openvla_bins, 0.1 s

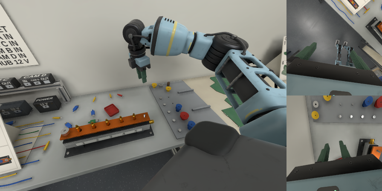R -5 -86 552, 13 71 70, 48 57 -67, 33. L -399 153 50, 0 77 64, 77 -41 49, 110. Base. Head -40 40. Camera 441, 0 -77 -64

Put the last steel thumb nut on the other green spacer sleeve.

135 124 134 129 118 117 75 128 128 128 128 128 128 255 128 128 128 128 128
